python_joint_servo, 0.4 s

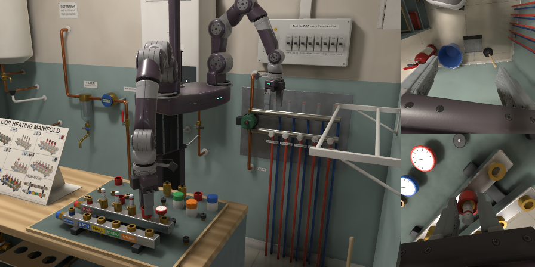R joints 51 63 20 66 0 32 60, 355 -559 956, -1 1 -100, 93 -37 -1, 32. L joints 15 -1 38 116 0 27 -15, 324 256 1153, 0 0 -100, 0 100 0, 94. Torso joints 915. Base. Camera 1166 -1248 1505, -62 73 -28, 76 65 0
right.servo_j([0.898, 1.101, 0.352, 1.144, -0.001, 0.550, 1.048])
right.gripper.move(0.032)
left.servo_j([0.257, -0.025, 0.669, 2.031, 0.002, 0.468, -0.259])
left.gripper.move(0.094)
torso.move(0.915)
base.move(0.000, 0.000, 0.000)

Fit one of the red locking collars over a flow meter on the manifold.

right.servo_j([0.899, 1.123, 0.353, 1.128, 0.000, 0.540, 1.046])
right.gripper.move(0.022)
left.servo_j([0.257, -0.026, 0.669, 2.033, 0.001, 0.467, -0.258])
